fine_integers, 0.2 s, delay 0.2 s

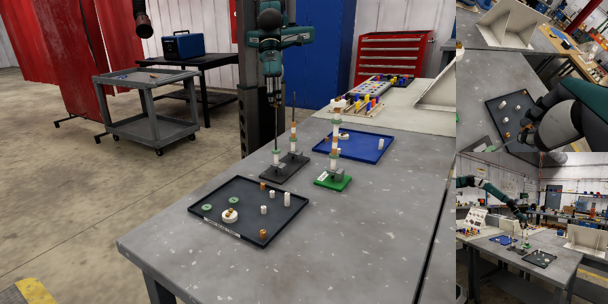R 734 -372 249, 4 5 -100, 82 -58 1, 4, tips 15 37 125, 21 55 126, 4 57 125. Base. Camera 1459 -785 473, -86 30 -42, 36 93 -8
73401,-37150,24879,-27666,-14347,-967,427,1470,3659,12507,2141,5453,12583,356,5721,12531,0,0,0

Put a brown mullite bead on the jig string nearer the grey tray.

73409,-37154,24333,-27657,-14350,-973,0,1515,4473,12281,2055,4962,12391,390,5437,12418,7,0,-3
